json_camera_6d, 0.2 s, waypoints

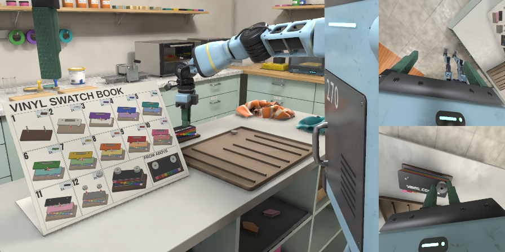R -12 -14 1288, 0 95 31, 32 -29 90, 24. L -165 -46 307, 0 95 31, 19 -30 93, 110. Base. Camera 434, 0 -95 -30
{"right": {"position": [-0.012, -0.014, 1.288], "rotation": [-0.948, -0.096, 0.304, 0.318, -0.291, 0.902], "gripper": 0.024}, "left": {"position": [-0.165, -0.046, 0.307], "rotation": [-0.982, -0.060, 0.180, 0.190, -0.300, 0.935], "gripper": 0.110}, "base": [0.000, 0.000, 0.000]}

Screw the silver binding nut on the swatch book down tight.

{"right": {"position": [-0.012, -0.011, 1.288], "rotation": [-0.948, -0.095, 0.304, 0.318, -0.290, 0.903], "gripper": 0.000}, "left": {"position": [-0.166, -0.046, 0.307], "rotation": [-0.982, -0.060, 0.180, 0.190, -0.300, 0.935], "gripper": 0.110}, "base": [0.000, 0.000, 0.000]}
